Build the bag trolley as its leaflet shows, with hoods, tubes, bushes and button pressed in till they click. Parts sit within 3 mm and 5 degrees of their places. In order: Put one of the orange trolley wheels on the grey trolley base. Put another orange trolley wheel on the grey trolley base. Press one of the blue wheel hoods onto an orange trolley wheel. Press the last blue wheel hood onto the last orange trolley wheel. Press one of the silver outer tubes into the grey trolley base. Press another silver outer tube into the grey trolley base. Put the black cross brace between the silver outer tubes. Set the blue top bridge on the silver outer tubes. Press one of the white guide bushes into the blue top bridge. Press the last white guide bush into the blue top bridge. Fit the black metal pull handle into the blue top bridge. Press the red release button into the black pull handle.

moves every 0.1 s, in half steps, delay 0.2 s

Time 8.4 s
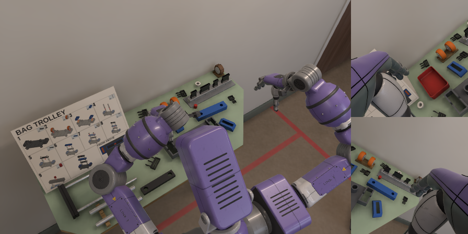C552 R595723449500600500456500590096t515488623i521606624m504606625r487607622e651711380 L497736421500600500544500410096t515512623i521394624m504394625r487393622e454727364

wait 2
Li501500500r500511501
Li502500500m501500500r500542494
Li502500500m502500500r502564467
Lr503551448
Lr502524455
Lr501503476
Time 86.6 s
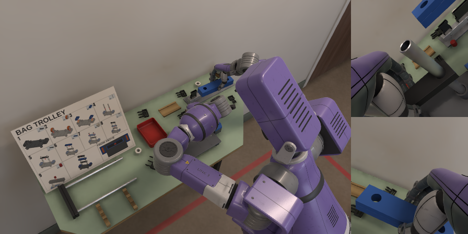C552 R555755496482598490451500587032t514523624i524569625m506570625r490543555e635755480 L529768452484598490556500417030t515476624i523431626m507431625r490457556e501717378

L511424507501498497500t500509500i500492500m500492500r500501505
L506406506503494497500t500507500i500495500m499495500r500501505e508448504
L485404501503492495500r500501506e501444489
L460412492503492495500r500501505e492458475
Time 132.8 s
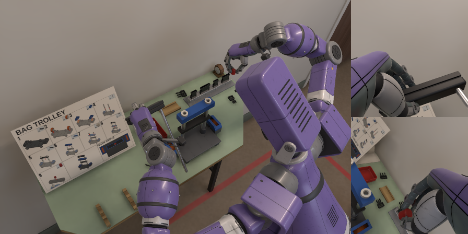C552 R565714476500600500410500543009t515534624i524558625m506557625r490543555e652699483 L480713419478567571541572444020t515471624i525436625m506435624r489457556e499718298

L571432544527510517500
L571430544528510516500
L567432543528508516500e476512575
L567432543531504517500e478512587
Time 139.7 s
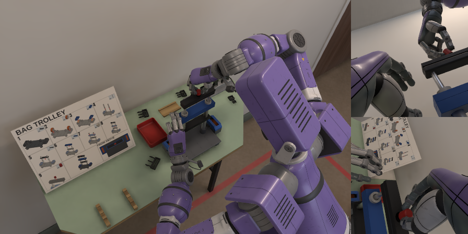C552 R530719452504597524402500517009t515534624i523559625m506557625r490543555e612686480 L506741434475499597502600501042t514482624i524425626m506425625r490460566e503758316

hold
R501500502496500501500
R499502503494500502500t502519493
R499504503492502503500
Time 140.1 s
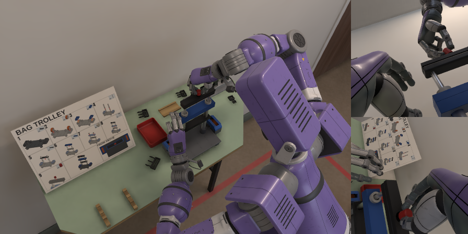C552 R530719452504597523401500517009t515534624i523559625m506557625r490543555e612686480 L506741434474499597502600501042t514482624i524425626m506425625r490460566e503758316

R501504502492502503500
R501504502t502518494m500494498
R501506502
R501508502
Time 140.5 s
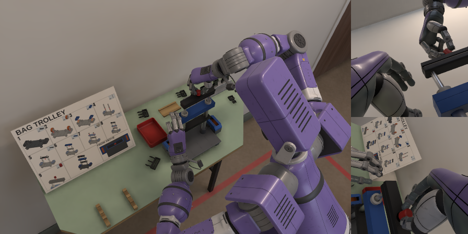C552 R530720452503598519402499518009t515534624i523559625m506557625r490543555e614688481 L506741434474499597502600501042t514482624i524425626m506425625r490460566e503758316

R500510500t502517494i498488496
R502510499t502516494i498489496
R502508499t501515495m500495498
R501510502t501514495
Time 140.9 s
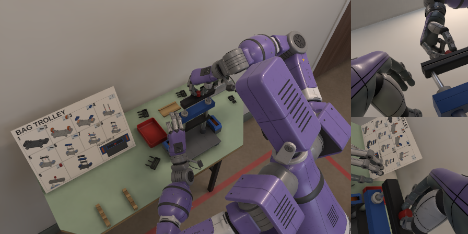C552 R530722452503598518402499518009t515534624i523559625m506557625r490543555e614689481 L506741434474499597502600501042t514482624i524425626m506425625r490460566e503758316

R501514502i498490496
R500500500
Rt502515495
R501500502
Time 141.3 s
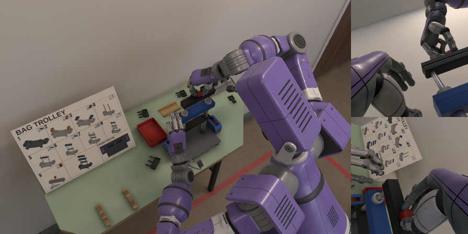C552 R530722452501598518402498518009t514533624i523558625m506557625r490543555e614689482 L506741434474499597502600501042t514482624i524425626m506425625r490460566e503758316

hold
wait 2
Rt501511497i499493498m500497498
Rt500503499i500498499m500499499
Rt500499500i500501500m500501500
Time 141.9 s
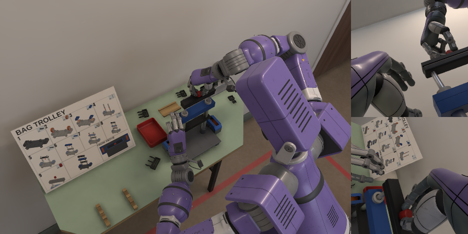C552 R530722452502598518402499518009t515533624i523558625m506557625r490543555e614689482 L506741434474499597502600501042t514482624i524425626m506425625r490460566e503758316

Rt500498500i500501500m500501500
Rt500498500i499502500m500502500
Rt500498500i499503500m500503500
Rt500494500i500507500m500509500r500499502
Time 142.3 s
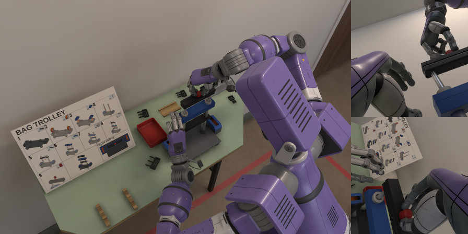C552 R530722452502598518402499518013t514531624i524560625m506558625r490543555e614689482 L506741434474499597502600501042t514482624i524425626m506425625r490460566e503758316

Ri500509500m500509500r500499505
Rt501497500i501509500r500499505
Rt501499500m500502500r500499505
Ri501504500r500499505
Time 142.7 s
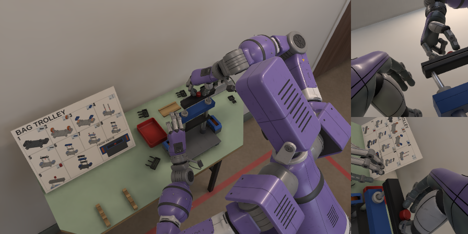C552 R530722452503598518402499518024t514526624i523566625m506566625r490542557e614689482 L506741434474499597502600501042t514482624i524425626m506425625r490460566e503758316

Rr500499505
R500498500i500501501
Ri500499501
R500494500i500497500
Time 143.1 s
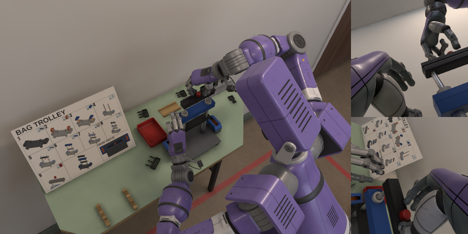C552 R530722452502598518402499518030t515525624i524572625m506568625r490541564e614689482 L506741434474499597502600501042t514482624i524425626m506425625r490460566e503758316

R500486500
R500478500i500497500
R499478498
R500482500
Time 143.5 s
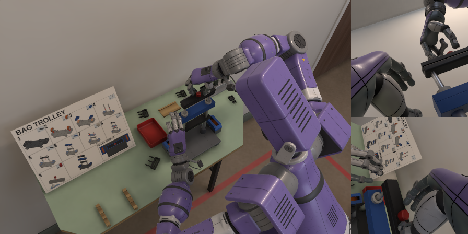C552 R530720452502598518402499518029t515525624i524570625m506568625r490541566e614688481 L506741434474499597502600501042t514482624i524425626m506425625r490460566e503758316

R505490503
R515496506
R523500507
R523502505
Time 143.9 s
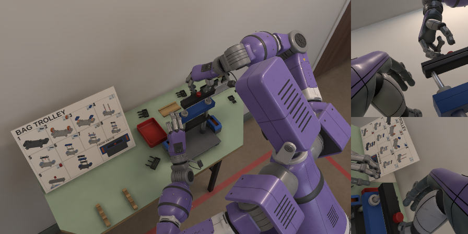C552 R530717452503598518402499518028t515525624i524568626m506568625r490541566e614687481 L506741434474499597502600501042t514482624i524425626m506425625r490460566e503758316

R516504503
R505508503
R503512501
R502514499
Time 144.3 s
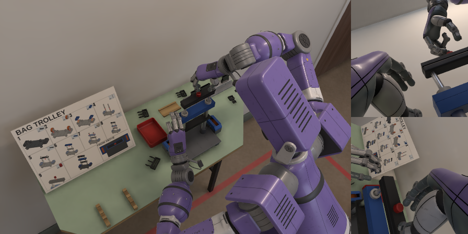C552 R535717454502598518402499518028t515525624i524568626m506568625r490541566e618688482 L507741434474499597502600501042t514482624i524425626m506425625r490460566e503758316

R500512500
R500510500
R500510500i500501500
R501510502
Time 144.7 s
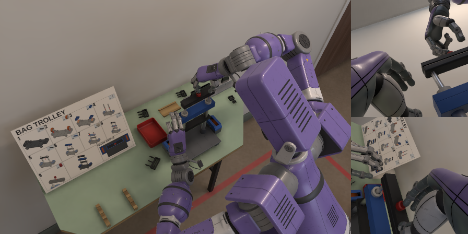C552 R535719454502598518402499518028t515525624i524568625m506568625r490541566e619689483 L506741434474499597502600501042t514482624i524425626m506425625r490460566e503758316

hold
R501506502
R501496502
R501488502i500502500
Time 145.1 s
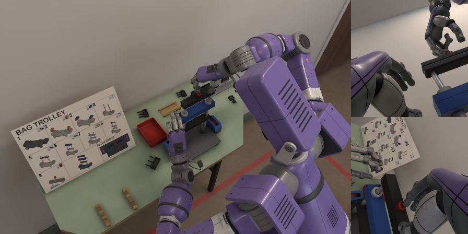C552 R535719454501598518402498518027t515525624i524567625m506568625r490541566e619689483 L506741434474499597502600501042t514482624i524425626m506425625r490460566e503758316

Ri500501500
Ri500499500
Ri500499500
hold
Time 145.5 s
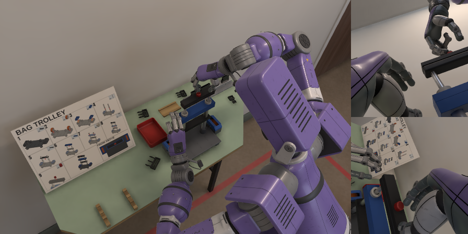C552 R535718454502598518402499518028t515525624i524569625m506568625r490541566e619689482 L506741434474499597502600501042t514482624i524425626m506425625r490460566e503758316

R503494501 L497498499
R507474502e509484495 L486486490
R517454507 L472478480
R537444524 L460490469
R550448538 L455508466
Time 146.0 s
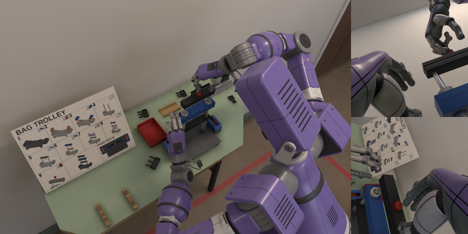C552 R536716454503598518402499518028t515525624i524568625m506568625r490541566e619687482 L505740434474500597502600501042t514482624i524425626m506425625r490460566e503757315

R549456541 L459514471
R537472528 L470514480
R519486513 L484510489
hold
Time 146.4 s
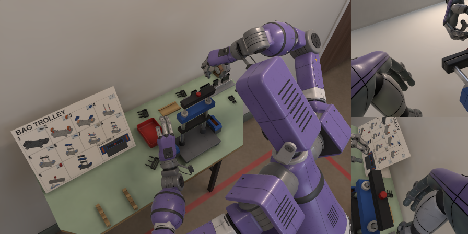C552 R545705461502598518402499518028t515525624i524568625m506568625r490541566e628687482 L496740427475499597501600501042t514482624i524425626m506425625r490460566e502752308

hold
hold
hold
hold
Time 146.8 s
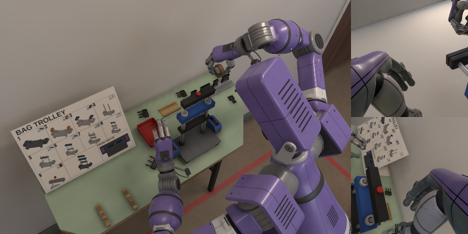C552 R547703462502598518402499518028t515525624i524568625m506568625r490541566e630687482 L494741426474499597502600501042t514482624i524425626m506425625r490460566e502751307

hold
hold
hold
hold
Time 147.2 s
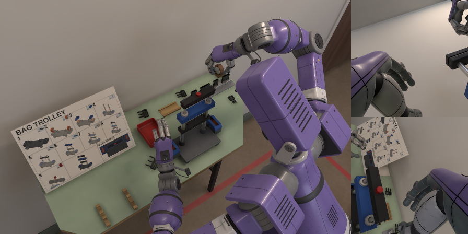C552 R547703462502598518402499518028t515525624i524568625m506568625r490541566e630687482 L494741426474499597502600501042t514482624i524425626m506425625r490460566e502751307

hold
hold
hold
hold
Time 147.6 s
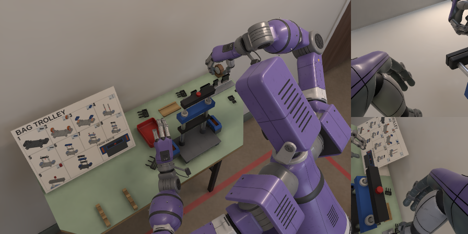C552 R547703462502598518402499518028t515525624i524568625m506568625r490541566e630687482 L494741426474499597502600501042t514482624i524425626m506425625r490460566e502751307

done
